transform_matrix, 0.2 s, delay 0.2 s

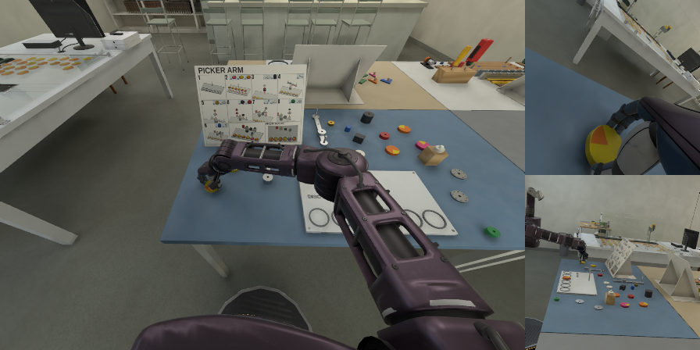R 446 255 20, 0 0 -100, 29 96 0, 45, tips 13 11 104, 20 68 105, 5 68 105, -9 34 52, -18 33 48. Base. Camera 126 14 513, 62 12 -78, 19 -98 0
matrix: -0.957 0.292 0.004 0.446 0.292 0.957 -0.001 0.255 -0.004 0.001 -1.000 0.020; gripper: 0.045; thumb: 0.013 0.011 0.104; index: 0.020 0.068 0.105; middle: 0.005 0.068 0.105; ring: -0.009 0.034 0.052; little: -0.018 0.033 0.048
base: 0.000 0.000 0.000

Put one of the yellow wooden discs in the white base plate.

matrix: -0.956 0.292 0.003 0.446 0.292 0.956 -0.001 0.255 -0.003 0.000 -1.000 0.035; gripper: 0.030; thumb: 0.014 0.028 0.102; index: 0.019 0.057 0.104; middle: 0.005 0.057 0.103; ring: -0.009 0.034 0.051; little: -0.018 0.033 0.045
